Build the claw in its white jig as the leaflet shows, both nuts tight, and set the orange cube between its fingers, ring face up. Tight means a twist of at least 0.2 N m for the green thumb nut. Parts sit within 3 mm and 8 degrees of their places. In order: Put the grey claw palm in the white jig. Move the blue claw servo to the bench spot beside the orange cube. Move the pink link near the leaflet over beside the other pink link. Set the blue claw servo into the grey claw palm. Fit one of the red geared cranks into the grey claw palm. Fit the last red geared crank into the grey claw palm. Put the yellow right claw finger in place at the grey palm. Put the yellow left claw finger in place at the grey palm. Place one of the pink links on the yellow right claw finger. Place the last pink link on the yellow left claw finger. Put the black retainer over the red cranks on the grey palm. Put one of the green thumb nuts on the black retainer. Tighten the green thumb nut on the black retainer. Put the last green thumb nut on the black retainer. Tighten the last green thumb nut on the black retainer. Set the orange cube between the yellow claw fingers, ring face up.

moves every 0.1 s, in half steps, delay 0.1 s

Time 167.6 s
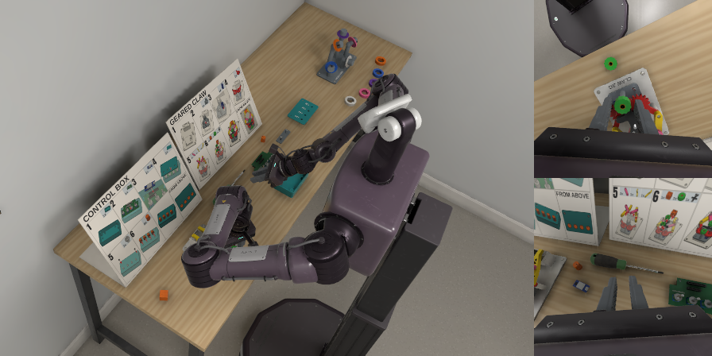C552 R537890548431571515522501598019e638800579 L525899479500600500423500436035e503806413

hold
hold
L502498499500500500486
L502498499500508500500
L502500499501550502500
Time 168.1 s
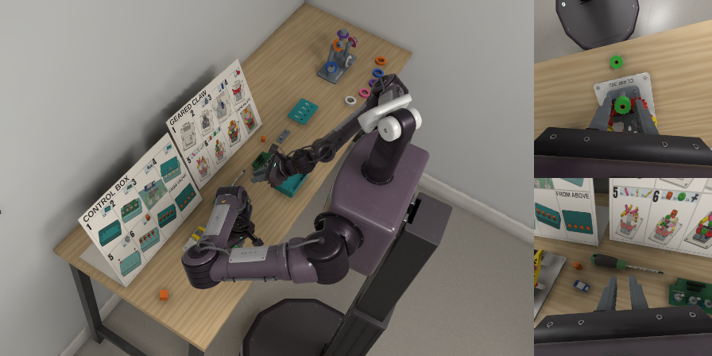C552 R537890548431571515522501598019e638800579 L525899479500600500425500433035e503806413

L502500499501594502500e491476511
L502498496500612500500
L502498499500614500500
L502498499500616500500e491468518
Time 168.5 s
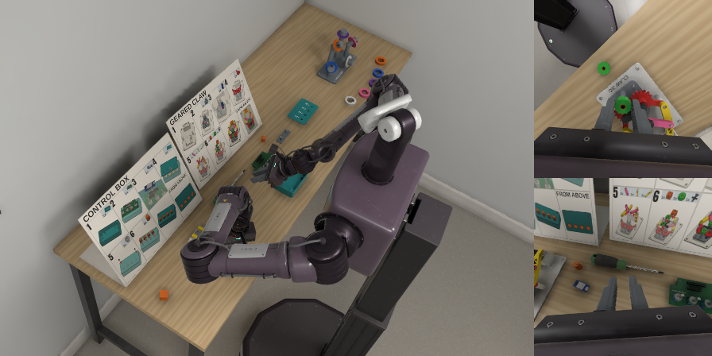C552 R537890548431571515522501598019e638800579 L525899479500600500401500485025e501802415

L502498499500616500500
L500498497500616500500
L500498497500616500500e494466521
L502498499502616499500
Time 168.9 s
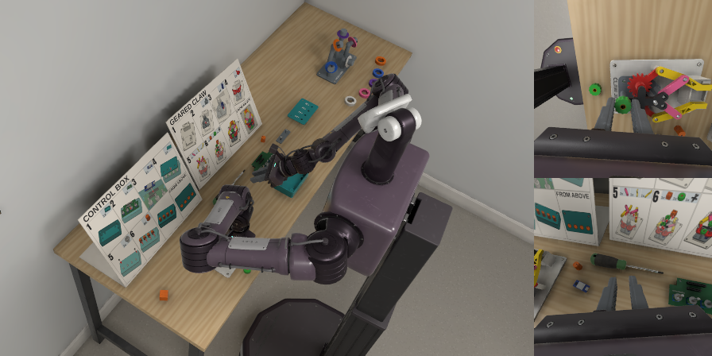C552 R537890548431571515522501598019e638800579 L525899479500600500434500575025e500793420

L502498499500616500500
L502500499501616502500e499466527
L500500497501616502500
L500498497500616500500
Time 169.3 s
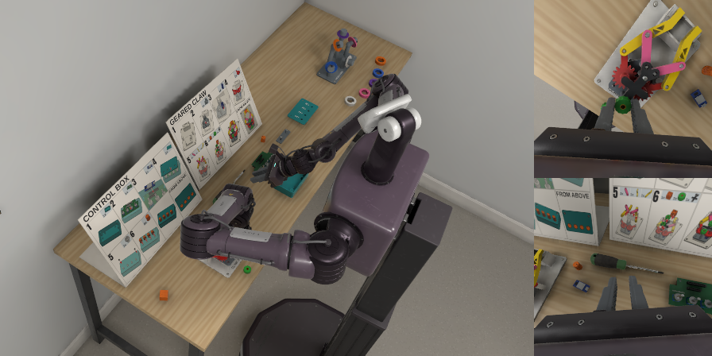C552 R537890548431571515522501598019e638800579 L525899479500600500516500599025e499786425

L500498497500616500500e502488512
L502498499500616500500e499498498
L500500497502616499500e500500500
L500500497502616499500e500498500
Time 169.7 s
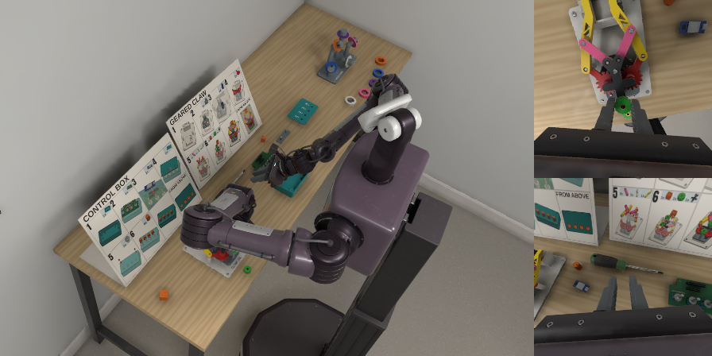C552 R537890548431571515522501598019e638800579 L525899479500600500581500559025e499784426

R502498499 L502498499501616502500e500506497
L502498499501616502500e501504502
L500500497500616500500e501498504
L500498497500616500500e501502502
